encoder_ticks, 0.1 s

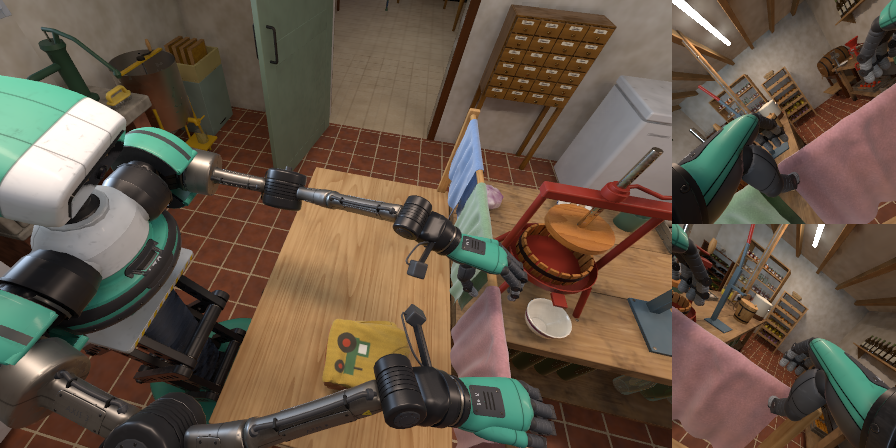R joints 86 14 -52 48 37 -47 25, 791 -115 1203, 49 11 -87, 86 9 50, 50, tips 15 14 124, 21 79 125, 4 79 125, -13 79 122, -28 82 109. L joints 84 8 -44 46 29 -48 24, 791 82 1203, 49 -11 -86, -86 9 -50, 50, tips 15 -14 124, 21 -79 125, 4 -79 125, -13 -80 121, -28 -81 109. Torso joints 316. Base. Camera 534 -268 1732, -11 64 -76, 97 22 5
3021,2212,1462,2599,2473,1514,2327,50,15,14,124,21,79,125,4,79,125,-13,79,122,-28,82,109,3000,2140,1547,2573,2374,1497,2320,50,15,-14,124,21,-79,125,4,-79,125,-13,-80,121,-28,-81,109,316,0,0,2048

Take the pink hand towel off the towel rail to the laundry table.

3019,2195,1463,2552,2477,1547,2307,50,15,15,124,21,79,125,4,79,125,-13,79,122,-28,81,109,3002,2119,1546,2519,2374,1536,2307,50,15,-15,124,21,-79,125,4,-79,125,-13,-79,121,-28,-81,109,316,0,0,2048
